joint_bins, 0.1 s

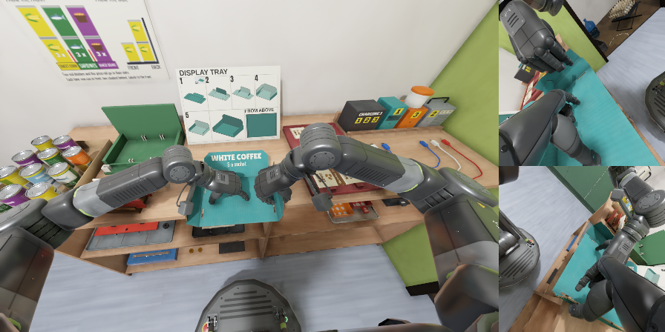R joints 70 45 -63 128 81 -81 -11, 345 -96 73, 10 -19 -98, 6 98 -19, 20, tips 15 11 124, 18 47 124, 6 44 74, -10 40 65, -22 39 59. L joints 66 38 -71 115 77 -62 -20, 394 27 13, 11 -1 -99, -3 100 -1, 71, tips 15 13 122, 15 -103 124, 7 -43 74, -10 -40 66, -21 -39 60. Torso joints 258. Base. Head -5 44. Camera 107 -8 495, 67 -6 -74, -9 -100 1

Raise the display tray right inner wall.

128 128 128 128 128 128 128 0 128 133 126 129 125 126 128 128 127 128 128 128 128 128 128 128 128 128 128 128 128 128 151 128 128 128 128 128 128 128 128 128 128 128 128 128 128 128 128 128 128 128 128 128
